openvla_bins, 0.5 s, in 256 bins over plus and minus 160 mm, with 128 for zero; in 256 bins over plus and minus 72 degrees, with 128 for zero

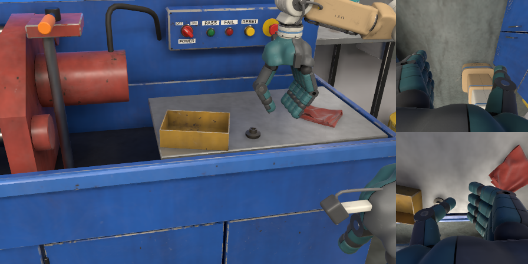R 222 -77 1057, -1 89 46, 99 -5 12, 30, tips 0 -29 180, 43 26 183, 14 26 183, -14 26 183, -43 26 183. L 242 201 499, -1 89 46, -20 -45 87, 156, tips 0 97 180, 43 -93 183, 14 -93 183, -14 -93 183, -43 -93 183. Camera 495, 1 -89 -46

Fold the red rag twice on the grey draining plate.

155 122 143 128 181 155 50 128 128 128 128 128 128 128 128 128 128 128 128 128 128 128 128 128 128 128 128 128 255 128 128 128 128 128 128 128 128 128 128 128 128 128 128 128
